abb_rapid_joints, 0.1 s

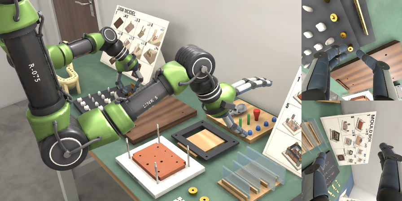R joints 12 -2 115 -3 -91 -5, 586 -334 261, 86 -18 -48, 49 -1 87, 126, tips 0 -75 146, 12 74 147, -12 74 147. L joints 17 14 72 35 -64 117, 585 319 68, 0 0 -100, 81 -58 0, 21, tips 0 19 145, 12 -19 146, -12 -18 146. Torso joints 827. Base. Camera -93 -938 809, 45 74 -49, 82 -57 -10
T_ROB_R: MoveAbsJ [12.2,-2.1,114.9,-3.2,-91.4,-4.6], vmax, fine, tool0;
T_ROB_R: g_MoveTo 126.1;
T_ROB_R: Set_thumb [0.0,-74.9,145.6];
T_ROB_R: Set_index [11.5,73.7,146.7];
T_ROB_R: Set_middle [-11.5,73.7,146.7];
T_ROB_L: MoveAbsJ [17.3,14.1,71.7,34.8,-63.7,117.4], vmax, fine, tool0;
T_ROB_L: g_MoveTo 20.6;
T_ROB_L: Set_thumb [0.0,19.2,145.1];
T_ROB_L: Set_index [11.5,-18.5,146.3];
T_ROB_L: Set_middle [-11.5,-18.5,146.3];
Set_torso [827.3];
Set_base [0.0,0.0,0.0];

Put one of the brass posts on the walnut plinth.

T_ROB_R: Set_thumb [0.0,-74.8,145.6];
T_ROB_R: Set_index [11.5,73.6,146.8];
T_ROB_R: Set_middle [-11.5,73.6,146.8];
T_ROB_L: MoveAbsJ [17.3,15.1,67.4,35.8,-60.9,115.1], vmax, fine, tool0;
T_ROB_L: g_MoveTo 21.0;
T_ROB_L: Set_thumb [0.0,19.3,145.0];
T_ROB_L: Set_index [11.5,-18.4,145.9];
T_ROB_L: Set_middle [-11.5,-18.4,145.9];
Set_base [-0.1,0.2,0.0];
